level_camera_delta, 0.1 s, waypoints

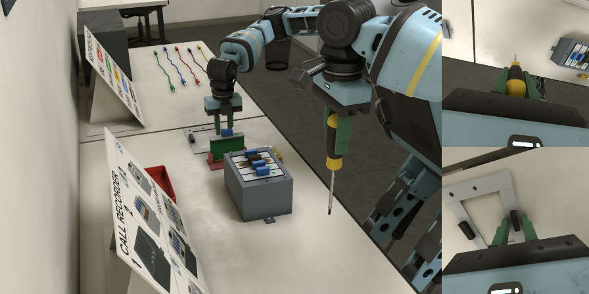R -15 685 1359, 0 100 0, 97 0 26, 28. L 183 390 721, 1 100 0, -26 0 97, 29. Base. Camera 702, -2 48 88, 100 4 0

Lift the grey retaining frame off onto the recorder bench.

R500500500500500500500 L500500500500499501471 B499500500
